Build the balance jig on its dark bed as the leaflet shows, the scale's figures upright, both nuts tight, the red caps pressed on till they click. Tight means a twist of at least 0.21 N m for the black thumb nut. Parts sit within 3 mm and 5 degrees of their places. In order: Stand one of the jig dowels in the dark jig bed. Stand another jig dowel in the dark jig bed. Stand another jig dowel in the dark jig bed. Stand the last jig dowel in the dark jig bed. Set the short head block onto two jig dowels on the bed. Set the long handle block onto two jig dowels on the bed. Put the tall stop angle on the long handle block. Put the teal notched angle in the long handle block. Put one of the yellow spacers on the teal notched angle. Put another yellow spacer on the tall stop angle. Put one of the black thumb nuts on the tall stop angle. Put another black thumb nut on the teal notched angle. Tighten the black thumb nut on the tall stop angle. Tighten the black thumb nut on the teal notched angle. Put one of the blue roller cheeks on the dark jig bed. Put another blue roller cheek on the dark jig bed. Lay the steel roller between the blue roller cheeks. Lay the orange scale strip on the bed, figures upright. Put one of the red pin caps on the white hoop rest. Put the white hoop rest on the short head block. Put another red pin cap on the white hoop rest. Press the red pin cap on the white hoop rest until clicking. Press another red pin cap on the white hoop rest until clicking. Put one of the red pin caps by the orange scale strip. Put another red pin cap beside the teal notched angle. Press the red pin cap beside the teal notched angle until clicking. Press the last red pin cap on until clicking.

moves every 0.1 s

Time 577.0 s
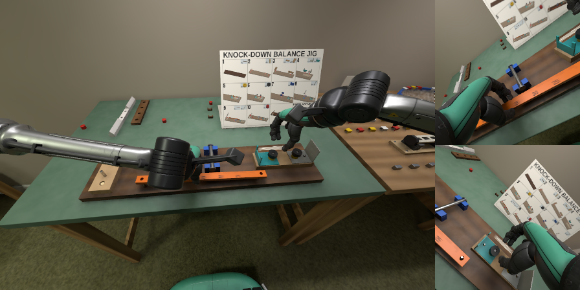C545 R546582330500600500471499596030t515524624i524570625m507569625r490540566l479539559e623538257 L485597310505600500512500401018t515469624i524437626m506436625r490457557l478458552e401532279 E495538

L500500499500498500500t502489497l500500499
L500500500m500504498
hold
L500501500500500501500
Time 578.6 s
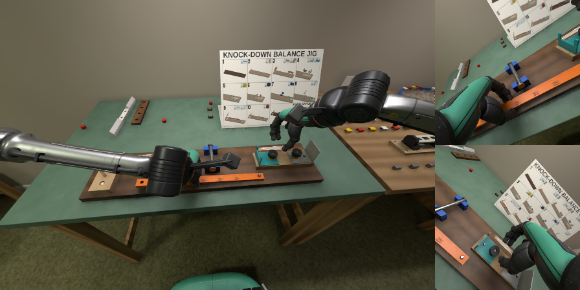C545 R546582330500600500471499596030t515524624i524570625m507569625r490540566l479539559e623538257 L485600310509600501514500401017t515469625i524437626m506437625r490457556l478458551e400534279 E495538

Lt501491497i499506498m500503499
Lt501492498i499505498m500502499
Lt501493498l501500501
Lt501491498r500500501
Lt501488497i499507498m500504499
Lt502486496r499500500
Li499508498l500500499
L500501500r500499499
hold
L500501501500501500500
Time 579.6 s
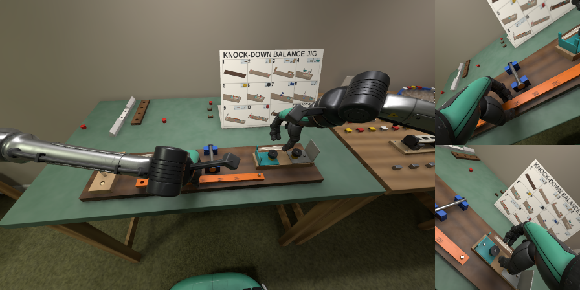C545 R546582330500600500471499596030t515524624i524570625m507569625r490540566l479539559e623538257 L485600310509600501514500401017t515469624i523438626m507437625r490457556l478458551e400534279 E495538

Lt501488497i499507498
hold
hold
Lt501489497
Lm499503499
Li499506498
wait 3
L499501501
L499501501500501500500t501488497i499507498
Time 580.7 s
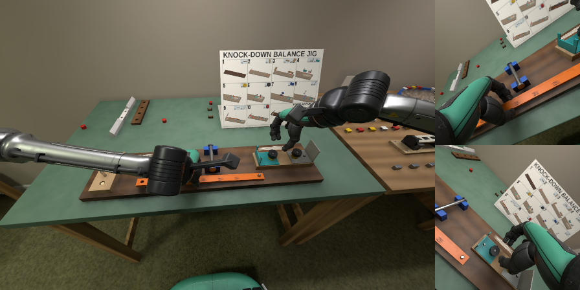C545 R546582330500600500471499596030t515524624i524570625m507569625r490540566l479539559e623538257 L485600311509600501513500401018t515470624i523437625m506437625r490457556l478458551e400534279 E495538

L499502501
Lm500504499
L500500500
L500501500
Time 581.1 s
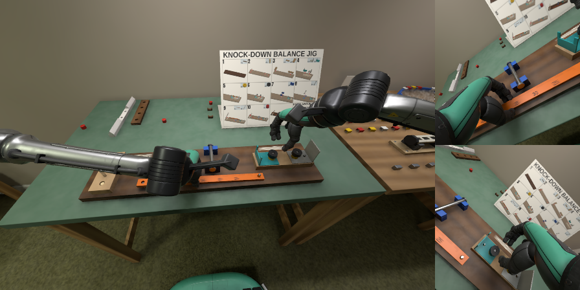C545 R546582330500600500471499596030t515524624i524570625m507569625r490540566l479539559e623538257 L485601311509600501512500401017t515470624i523437626m506437625r490457556l478458551e400535278 E495538

hold
Lt501489497
L500500500m500503499
Lt501490497i500506498
hold
L500500500
hold
Lt501488497i499507498m500504499
Lt501487497
Lm500504498
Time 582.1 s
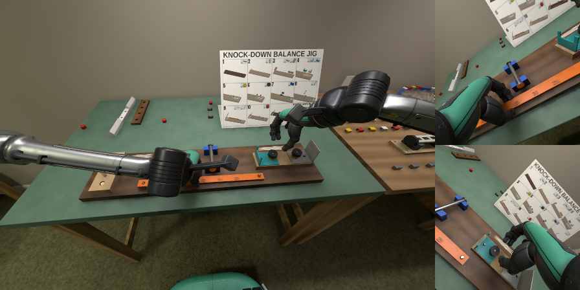C545 R546582330500600500471499596030t515524624i524570625m507569625r490540566l479539559e623538257 L485602311509600501512500401017t515470624i524438625m506437625r490457556l478458551e400535278 E495538

L500501499
L500502499t501488497
L501503499t501490497m500503499
L501503499i499506498
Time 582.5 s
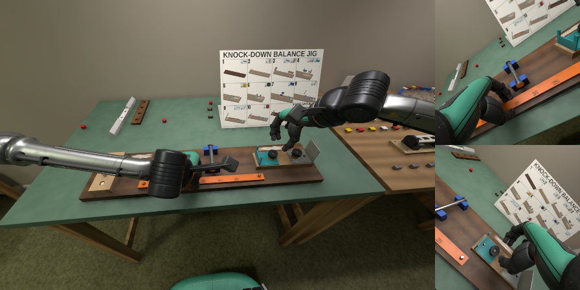C545 R546582330500600500471499596030t515524624i524570625m507569625r490540566l479539559e623538257 L485602311509600501512500401017t515470625i524437625m506436625r490457556l478458551e400536279 E495538

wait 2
Lt500492498i499505499m500503499
Lt500497500i500502500m500501500
Lt500501500i500499500m500499500
Lt500501500
Lt500502500i500498500m500498500
Lt500502500i500498500m500497500
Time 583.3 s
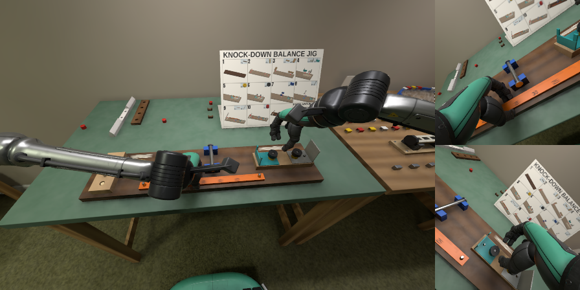C545 R546582330500600500471499596030t515524624i524570625m507569625r490540566l479539559e623538257 L485603310509600501512500401021t515472625i524436626m507435625r490457556l478458551e400536279 E495538

Lt500505500i500494500m500494500r500501501l500501501
Li500495500m500493500r500500503
Lm500494501r500501504l501502505
Lm500496501r500501503l501501504
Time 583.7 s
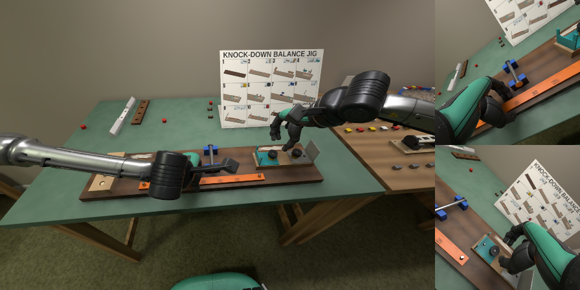C545 R546582330500600500471499596030t515524624i524570625m507569625r490540566l479539559e623538257 L485603310509600501512500401032t514476625i524430626m507429625r490457560l478460554e400536279 E495538

Lr500502506
Ll501501503
Lm499498500r500501504
Ll500501503
Lr500501501
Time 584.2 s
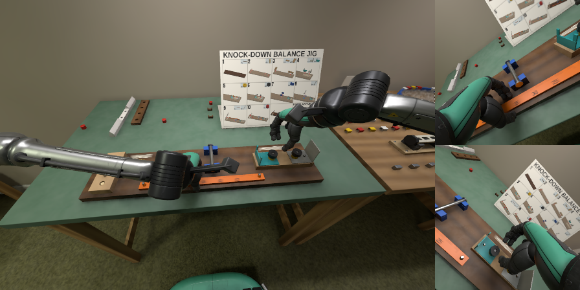C545 R546582330500600500471499596030t515524624i524570625m507569625r490540566l479539559e623538257 L485603311509600501512500401033t514476625i524430626m506427625r490459565l479461558e400536279 E495538

hold
Lm500500501r500500501l500499501
hold
L499494500m501501501
L499487500m501501500e499490499
L498480500500501501500m500503500
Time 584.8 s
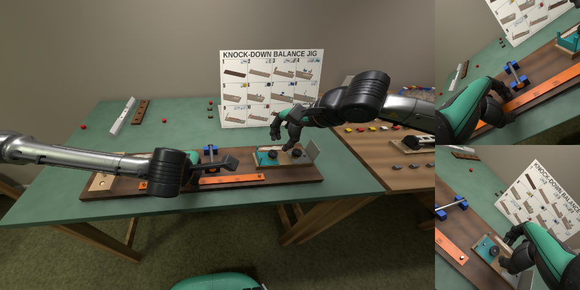C545 R546582330500600500471499596030t515524624i524570625m507569625r490540566l479539559e623538257 L485600310509600501512500401032t514476625i524430626m506428626r490460566l479461560e400534278 E495538

L496477501499502501500
L490478505500507501500m500501500
L484481508500512501500
L480485509500516502500
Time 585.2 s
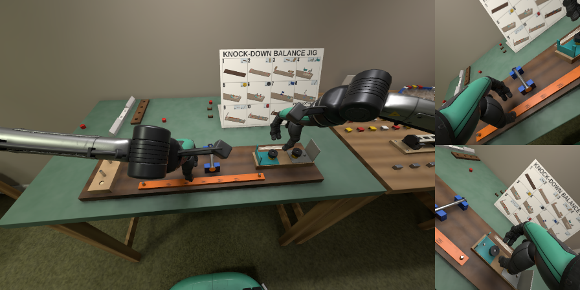C545 R546581330500600500471499596030t515524624i524570625m507569625r490540566l479539559e623537256 L481591312507600500503500400031t514476625i524430626m506430626r490460566l479461560e394529273 E495538

L479488510500517502500t501501500i500499500
L479489510500517502500
L479488510500517502500m500499500e481495474
L478488510500517502500t500501500
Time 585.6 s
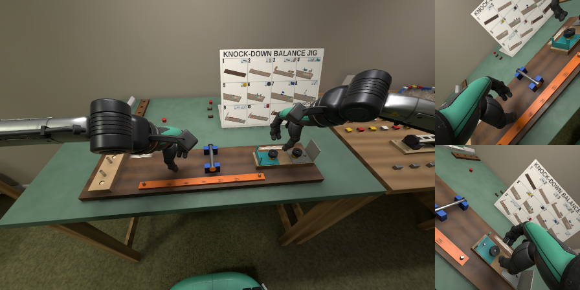C545 R546581330500600500471499596030t515524624i524570625m507569625r490540566l479539559e623537256 L473587316504600499481500402033t515477625i524429626m506429626r490460566l479461560e385528262 E495538

L478489511501517502500i500499500
L480490509501515502500
L483490508501513502500
L487492506500511501500
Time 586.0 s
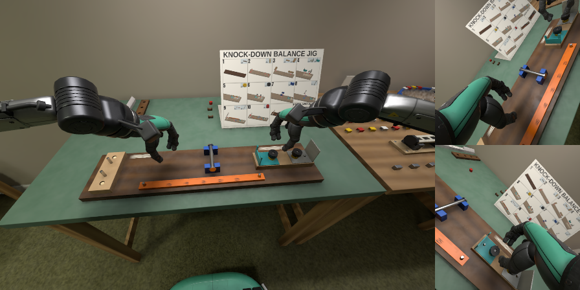C545 R546582330500600500471499596030t515524624i524570625m507569625r490540566l479539559e623538257 L463582320500600500457500410034t515478625i524428626m506429626r490460566l479461560e380528254 E495538

L490494505500508501500
L494497503
L498499501500501500500
hold
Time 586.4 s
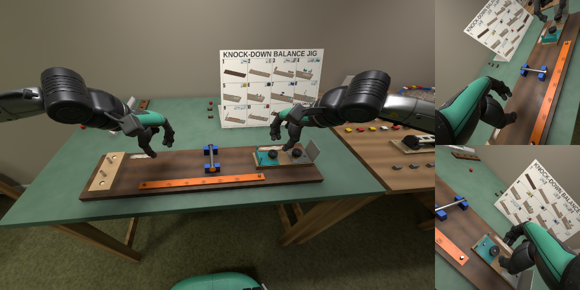C545 R546582330500600500471499596030t515524624i524570625m507569625r490540566l479539559e623538257 L461581322500600500450499413034t515478625i524428626m506429626r490460566l479461560e379528252 E495538

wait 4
L500501499
hold
hold
hold
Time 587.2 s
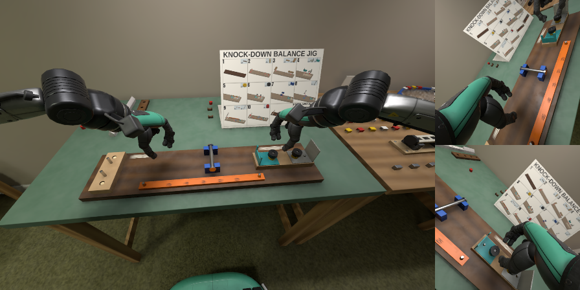C545 R546582330500600500471499596030t515524624i524570625m507569625r490540566l479539559e623538257 L461581321500600499450499413034t515478625i524428626m506429626r490460566l479461560e379528251 E495538

B501503500
B507510500
B514521500
B522531500
